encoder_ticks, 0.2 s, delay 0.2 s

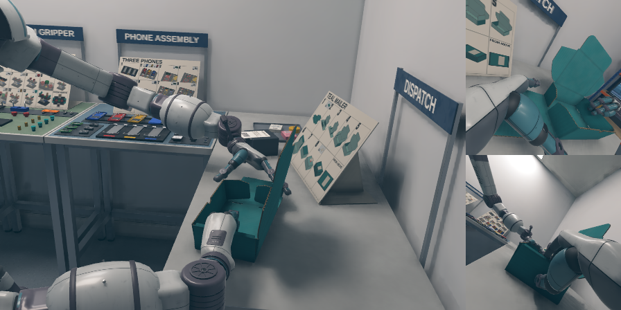R joints 44 35 -29 79 131 -59 -92, 721 -125 901, 22 76 -62, 13 60 79, 22, tips 24 37 153, 30 80 154, 6 78 153. L joints 66 46 -61 75 128 -43 -6, 776 158 912, -27 -82 -50, -95 30 2, 119, tips 35 25 148, 40 -161 136, 6 -184 131. Torso joints 515. Base. Camera 705 -994 1447, 2 93 -36, 100 -1 4
2550,2446,1713,2949,3535,1378,1004,22,24,37,153,30,80,154,6,78,153,2797,2568,1359,2902,3508,1559,1978,119,35,25,148,40,-161,136,6,-184,131,515,0,0,2048

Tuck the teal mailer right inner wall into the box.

2548,2446,1714,2947,3536,1377,1001,6,23,41,152,30,77,154,6,76,152,2801,2572,1361,2897,3512,1549,1977,119,31,29,147,36,-163,134,6,-184,132,515,0,0,2048
